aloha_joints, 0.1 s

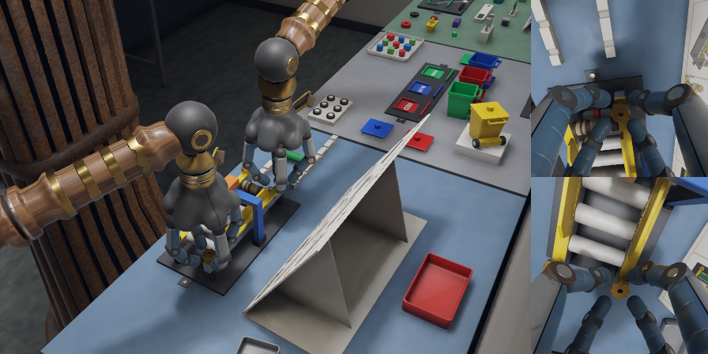R joints 68 44 -115 125 40 -100 88, 437 -144 83, 0 1 -100, 91 -42 -1, 37, tips 0 -28 179, 28 0 179, 0 28 179, -29 0 179. L joints 39 78 -128 125 56 -67 -46, 434 112 82, 1 0 -100, 79 61 0, 37, tips 0 28 179, 29 0 179, 1 -28 179, -28 0 179. Torso joints 482. Base. Camera 917 -655 827, -43 64 -63, 84 54 -3
[0.675, 1.369, -2.236, 2.174, 0.977, -1.177, -0.796, 0.19, 0.000, 0.028, 0.179, 0.029, 0.000, 0.179, 0.001, -0.028, 0.179, -0.028, 0.000, 0.179, 1.190, 0.762, -2.008, 2.188, 0.692, -1.746, 1.537, 0.19, 0.000, -0.028, 0.179, 0.028, 0.000, 0.179, 0.000, 0.028, 0.179, -0.029, 0.000, 0.179, 0.482, 0.000, 0.000, 0.000]

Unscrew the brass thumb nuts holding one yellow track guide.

[0.599, 1.461, -2.295, 2.174, 1.005, -1.068, -1.193, 0.17, 0.000, 0.025, 0.179, 0.025, 0.000, 0.179, 0.000, -0.025, 0.179, -0.025, 0.000, 0.179, 1.284, 0.625, -1.996, 2.189, 0.583, -1.845, 1.880, 0.17, 0.000, -0.025, 0.179, 0.025, 0.000, 0.179, 0.000, 0.025, 0.179, -0.026, 0.000, 0.179, 0.482, 0.000, 0.000, 0.000]
